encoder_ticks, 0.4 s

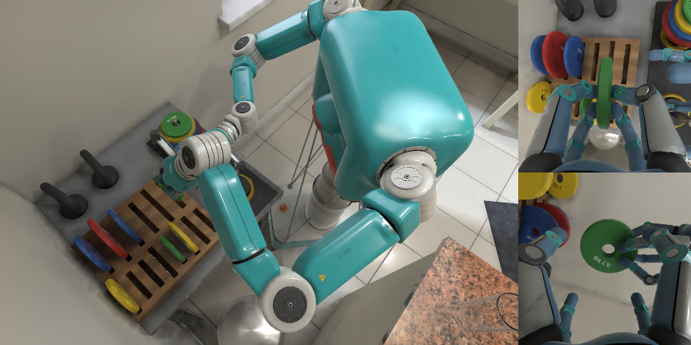R joints 56 23 -65 108 -24 -45 98, 502 99 974, 73 68 3, 21 -26 94, 108, tips 0 -61 123, 61 0 123, 0 61 123, -61 0 123. L joints 72 49 -42 108 -114 90 -23, 539 152 1009, 49 -21 -85, -4 -98 22, 18, tips 0 15 122, 16 0 122, 0 -16 122, -16 0 123. Torso joints 379. Base. Camera 382 499 1670, -7 -47 -88, -99 11 2
2691,2307,1305,3274,1779,1540,3159,108,0,-61,123,61,0,123,0,61,123,-61,0,123,2868,2601,1568,3280,747,3077,1783,18,0,15,122,16,0,122,0,-16,122,-16,0,123,379,0,0,2048

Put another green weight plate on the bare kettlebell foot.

2668,2266,1338,3173,1673,1674,3226,108,0,-61,123,61,0,123,0,61,123,-61,0,123,2868,2602,1570,3283,748,3078,1785,3,-1,-7,108,-13,1,102,-4,13,102,18,1,95,379,0,0,2048
